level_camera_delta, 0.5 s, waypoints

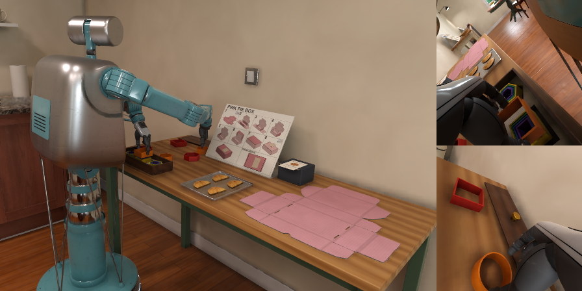R -60 510 1805, 0 100 0, 8 0 100, 41, tips 15 9 125, 15 85 125, 7 44 74. L -336 493 1583, 0 100 0, -71 0 70, 37, tips 16 -12 124, 15 -83 125, 6 -45 62. Base. Camera 562, 1 28 96, 100 -4 0

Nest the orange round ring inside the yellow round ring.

R499504501500500499508t500493500i500507500m500500500 L499503500500500500485t501484498i501516498m500500501 B500500500
